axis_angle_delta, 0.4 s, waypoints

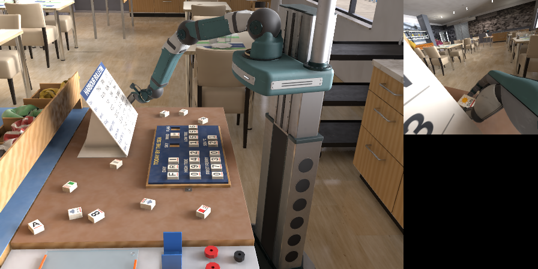R 521 -578 818, 74 -12 -66, -16 -99 0, 16, tips 15 25 125, 15 68 126, 6 44 74. Base. Camera 635 1239 1540, -25 -86 -44, -96 27 2

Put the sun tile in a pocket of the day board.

position: 0.0 0.0 0.0; rotation: 0.09 0.87 0.48 13.7; gripper: 0.0; thumb: 0.0 0.8 -0.1; index: 0.0 -0.7 -0.1; middle: 0.0 0.0 -0.5
base: 0.0 0.0 0.0
